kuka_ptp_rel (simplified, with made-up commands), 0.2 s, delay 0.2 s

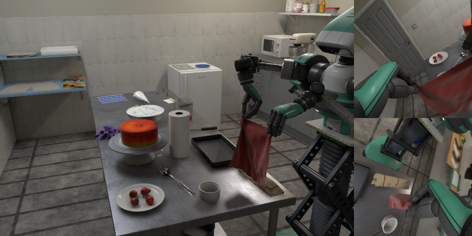R joints 98 44 -84 103 111 -83 -101, 449 -83 1142, 50 12 -86, -79 46 -40, 0, tips 13 41 125, 20 51 126, 4 49 126, -13 47 122, -28 49 109. L joints 54 50 -51 139 24 -91 69, 450 110 1141, 36 -8 -93, -93 -3 -35, 0, tips 13 -39 126, 21 -51 126, 5 -49 126, -12 -47 122, -28 -49 109. Torso joints 351. Base. Camera 1144 1024 1594, -31 -89 -34, -94 33 -1

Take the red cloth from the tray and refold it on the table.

R: PTP_REL {A1 -1.00, A2 3.23, A3 -1.16, A4 2.97, A5 -0.32, A6 6.18, A7 0.66}
R: GRIP(0.2)
L: PTP_REL {A1 -1.75, A2 0.94, A3 0.06, A4 0.06, A5 -0.54, A6 1.99, A7 1.29}
SET_torso({t1 1.2})
